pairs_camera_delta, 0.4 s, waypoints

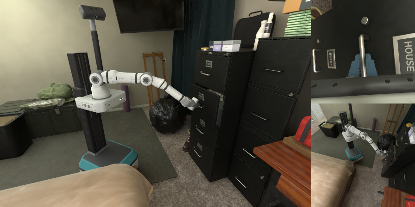R 400 17 1368, 66 14 74, 42 -88 -21, 11. Camera 655, -3 -92 -38

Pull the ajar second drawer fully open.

position x=-156 y=+23 z=-40 rotation rx=+0.0 ry=-0.2 rz=+0.2 grip=-10
